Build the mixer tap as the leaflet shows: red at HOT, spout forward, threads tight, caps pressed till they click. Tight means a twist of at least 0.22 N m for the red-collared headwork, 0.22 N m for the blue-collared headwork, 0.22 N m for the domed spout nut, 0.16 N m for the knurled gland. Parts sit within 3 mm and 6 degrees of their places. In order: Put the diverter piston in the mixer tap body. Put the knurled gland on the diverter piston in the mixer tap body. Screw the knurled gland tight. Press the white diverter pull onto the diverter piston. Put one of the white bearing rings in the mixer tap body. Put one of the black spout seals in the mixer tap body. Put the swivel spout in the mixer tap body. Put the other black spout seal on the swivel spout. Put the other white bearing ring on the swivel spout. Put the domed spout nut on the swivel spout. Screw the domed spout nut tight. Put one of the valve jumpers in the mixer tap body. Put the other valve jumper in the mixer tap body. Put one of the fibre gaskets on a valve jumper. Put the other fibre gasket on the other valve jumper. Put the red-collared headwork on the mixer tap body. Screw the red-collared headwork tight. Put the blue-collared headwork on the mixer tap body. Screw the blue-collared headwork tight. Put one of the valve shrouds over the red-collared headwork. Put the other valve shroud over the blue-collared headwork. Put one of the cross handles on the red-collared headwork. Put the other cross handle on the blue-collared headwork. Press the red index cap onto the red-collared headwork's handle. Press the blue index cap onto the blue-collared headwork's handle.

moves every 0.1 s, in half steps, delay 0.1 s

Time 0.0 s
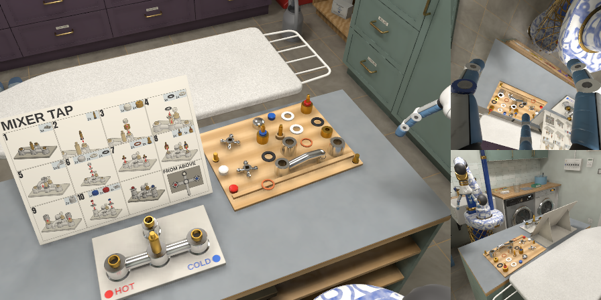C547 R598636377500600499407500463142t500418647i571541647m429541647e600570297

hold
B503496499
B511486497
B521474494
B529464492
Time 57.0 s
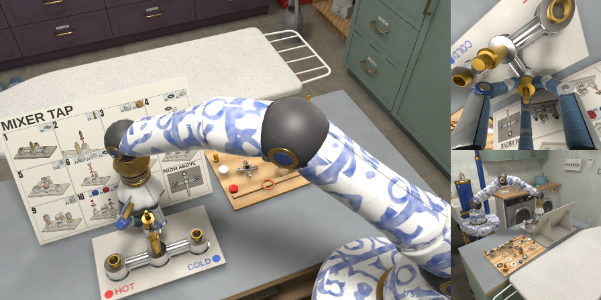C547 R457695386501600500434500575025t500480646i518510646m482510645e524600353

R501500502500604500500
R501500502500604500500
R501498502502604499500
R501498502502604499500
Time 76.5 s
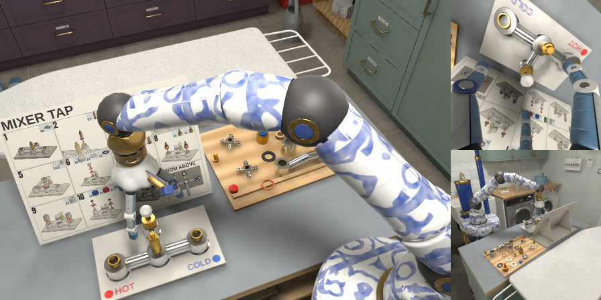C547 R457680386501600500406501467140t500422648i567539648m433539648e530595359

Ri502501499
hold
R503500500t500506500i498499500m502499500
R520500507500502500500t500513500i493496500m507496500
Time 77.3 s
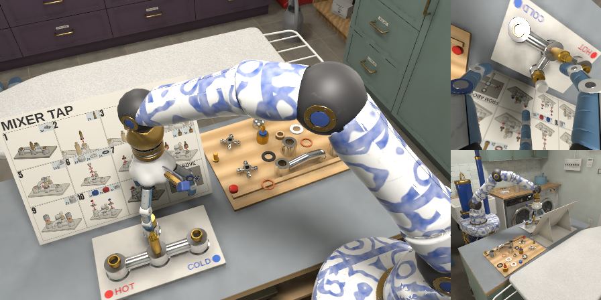C547 R467681390500600501404500471121t500432647i559534647m441535647e535590360

R594504555499512498500t500505500i490494500m510494500
R596504561499512498500t500506500i489494500m510494500
R593506566500512497500t500507500i490494500m510494500
R588506570502512499500t500508500i490494500m510494500
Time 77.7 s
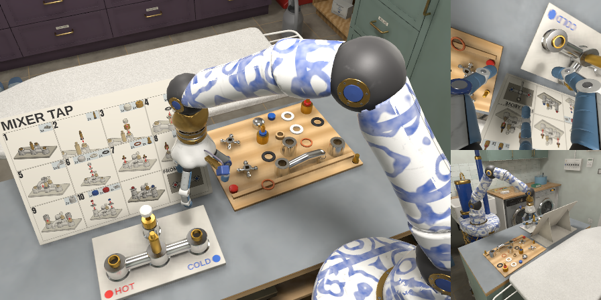C547 R487682402500600500402500479098t500439646i547527647m452528647e546583363

R586506571500514500500t500508500i490494496m510494497
R584506575499514498500t500508500i490494492m510494493
R581506577499512498500t500508500i489494488m510494489e521500522
R579508581502512499500t500509498i495497494m507496491
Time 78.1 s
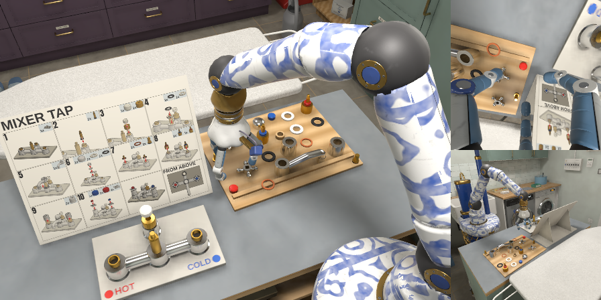C547 R505683417500600500401500489071t500449646i534519641m466520642e554580367

R577508582502512499500t500512493i496498494
R572506586502512499500t500512490i498499497m503498496
R570508590500514500500t500511489i499500499m500500499
R568508589500514500500t500508497i495497497m506496496
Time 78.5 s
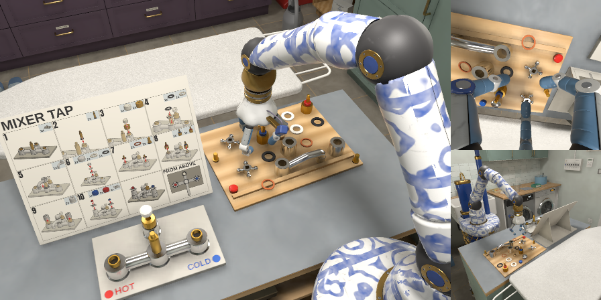C547 R521685435500600500400500497052t500464638i528516634m472516634e558582374

R564510592500512500500t500497502i499499499m501500499
R559510595502512499500t500499499
R556510598502512499500t500502497i498499499m502499499
R552512598502512499500t500507497i492495496m508495496
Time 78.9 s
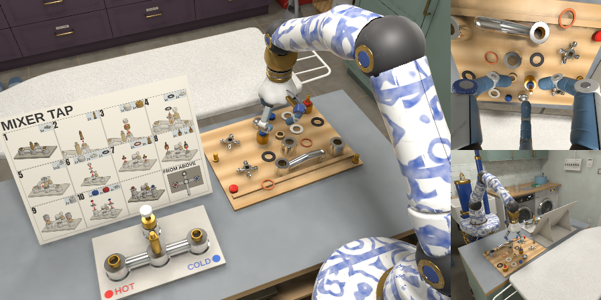C547 R534687454501600499400501507047t500466636i526515632m474516632e562589385

R547514599503512500500t500501498i501501501m499500501
R541518594503512500500m496502502
R534520584501512502500i505503502
R522522564
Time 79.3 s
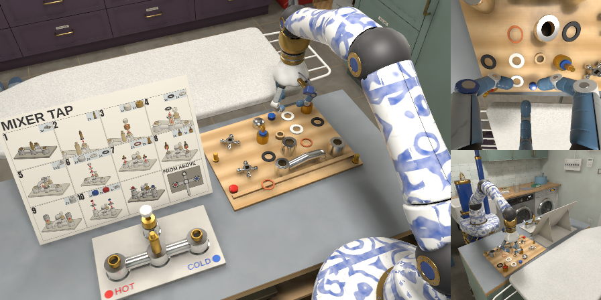C547 R544690474501600499401501515045t500469633i526515633m474515632e564601398

R513522542503504500500
R504514519
R502504506502502499500
hold
